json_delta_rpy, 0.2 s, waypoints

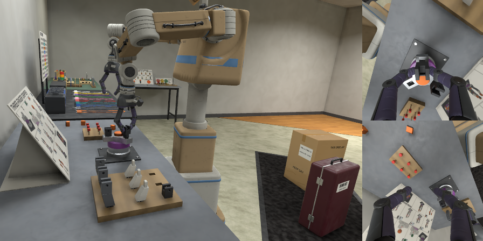R 428 -123 243, 10 20 -97, -88 48 1, 47, tips 0 -32 146, 0 32 147. L 346 156 132, 1 -3 -100, 74 67 -1, 21, tips 0 19 144, 0 -19 145. Base. Camera 354 1137 422, -23 -94 -24, -97 22 8

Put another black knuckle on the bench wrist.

{"right": {"position": {"x": 0.0, "y": -0.3, "z": -0.1}, "thumb": {"thumb_x": 0.0, "thumb_y": -0.4, "thumb_z": -0.4}, "index": {"index_x": 0.0, "index_y": -0.1, "index_z": 0.1}}, "left": {"position": {"x": -0.9, "y": 0.1, "z": -4.6}, "grip": 0.05, "thumb": {"thumb_x": 0.0, "thumb_y": -26.7, "thumb_z": -13.8}, "index": {"index_x": 0.0, "index_y": 38.6, "index_z": -22.1}}, "base": {"forward": 0.1, "left": 0.0, "turn_left": 0.0}}
